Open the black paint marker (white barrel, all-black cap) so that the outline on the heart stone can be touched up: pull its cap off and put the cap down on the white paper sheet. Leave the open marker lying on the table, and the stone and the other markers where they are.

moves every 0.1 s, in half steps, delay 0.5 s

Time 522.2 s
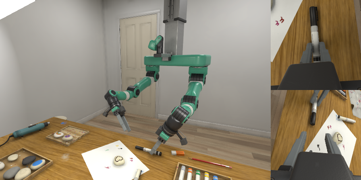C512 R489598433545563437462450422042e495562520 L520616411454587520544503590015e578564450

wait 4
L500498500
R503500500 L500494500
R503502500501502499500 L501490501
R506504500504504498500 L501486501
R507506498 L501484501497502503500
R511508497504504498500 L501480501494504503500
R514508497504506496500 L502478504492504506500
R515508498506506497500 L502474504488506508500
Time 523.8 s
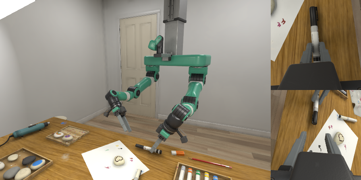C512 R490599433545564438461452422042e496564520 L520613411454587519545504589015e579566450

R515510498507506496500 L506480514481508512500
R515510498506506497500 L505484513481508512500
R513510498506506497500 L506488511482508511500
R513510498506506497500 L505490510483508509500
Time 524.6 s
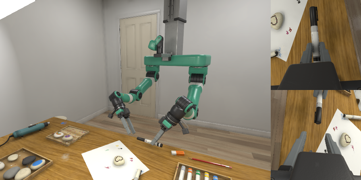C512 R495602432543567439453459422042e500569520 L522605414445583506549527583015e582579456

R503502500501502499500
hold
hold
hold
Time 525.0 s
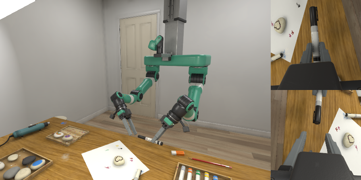C512 R497603432542567439450461422042e502571520 L522604415441581501551536578015e584584458

R503500500500500500490
R507500496
R514500491
R521500487
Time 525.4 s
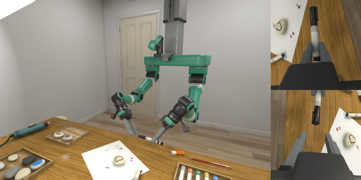C512 R498604432542568439448463423042e502571520 L523604416439580499551540576015e585586459

R526500484
R529500481
R532500481
R532500481
R531500482
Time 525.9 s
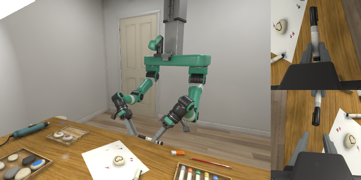C512 R499604431542568439448463423032e503571520 L523604416439580500551539576015e585586459

R526500484
R519500488
R515500492
R510500495
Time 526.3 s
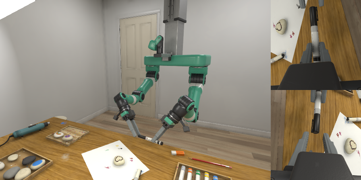C512 R503604428542568439448463423032e505571518 L523604416439580499551539576015e585586459

hold
hold
hold
R500500500500500500468
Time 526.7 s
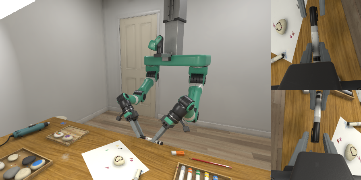C512 R508604426542568439448463423032e507571517 L523604416439580499551539576015e585586459

hold
hold
hold
hold
hold
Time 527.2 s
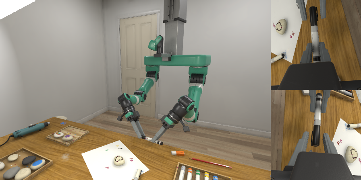C512 R509604425542568439448463423032e508571516 L523604416439580500551539576015e585586459

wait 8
R499500501
hold
R497500503
R494500503
hold
R494500503
R493500504
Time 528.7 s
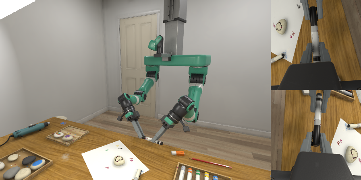C512 R509604425542568439449463423017e508571516 L522604416439580499551540576015e585586459

hold
R492500506
hold
R492500506
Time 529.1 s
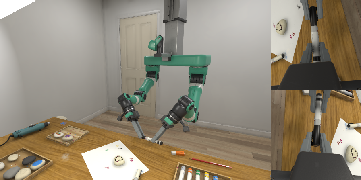C512 R509604425542567439448463423017e508571516 L522604416439579500551540576015e585586460

R490500507
hold
R494500503
R496500502
hold
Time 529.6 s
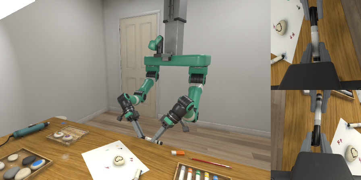C512 R508604426542567439448463423017e508571517 L522604416439579500551540576015e584586460

R496498502
R497500503
R496500502
R497500503
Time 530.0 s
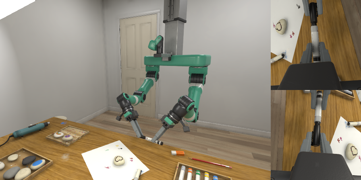C512 R507604427542568439448463423017e507572517 L523604416439580500551539576015e585586459

R496500502
R494498503
R494500503
R493500504
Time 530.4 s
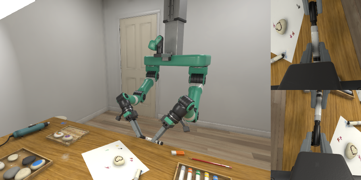C512 R506604427542568439448463423017e507571517 L523604416439580500551539576015e585586459

R493500504
R492500506
R492500506
R490500507
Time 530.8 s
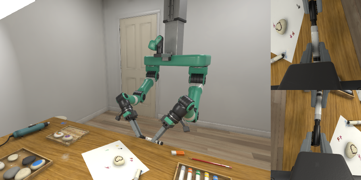C512 R506604427542568439448463423017e506571518 L523604416439580500551539576015e585586459

R490500507
R489500509
R488500508
R488500508
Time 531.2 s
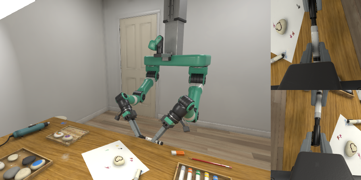C512 R505604428542568439448463423017e506572518 L523604416439580500551539576015e585586459

R486500509
R485500510
R485500510
R486500509
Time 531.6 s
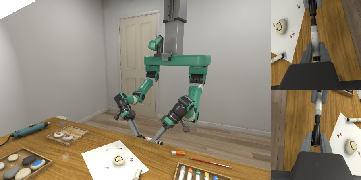C512 R503604429542568439448463423017e505572519 L523604416439580500551539576015e585586459

R488500508
R489500506
R490500505
R493500504
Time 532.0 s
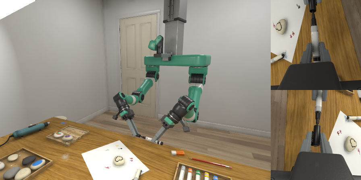C512 R501604431542567439448463423017e504572520 L523604416439580500551539576015e585586459

R494500503
hold
hold
hold
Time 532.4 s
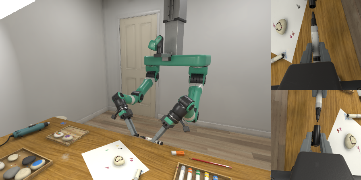C512 R499604432542568439449463423017e503572520 L523604416439580500551539576015e585586459

R499500499500502500500
R497500497501504499500
R494500497501508499500
R490500496503512497500
